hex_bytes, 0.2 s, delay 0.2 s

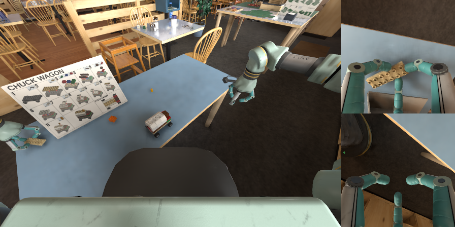R 345 438 435, 0 100 0, 69 0 73, 40, tips 0 -28 133, 24 14 133, -25 14 133. L -728 554 252, 0 100 0, -99 0 11, 33, tips 0 24 132, 22 -11 133, -22 -11 133. Base. Head 0 52. Camera 1288, 0 79 62, 100 0 0

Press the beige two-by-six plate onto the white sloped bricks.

800800800800800800B748008008008008008008008008007FF8007D4800800800DF9800800800800800800800800800800800800800800
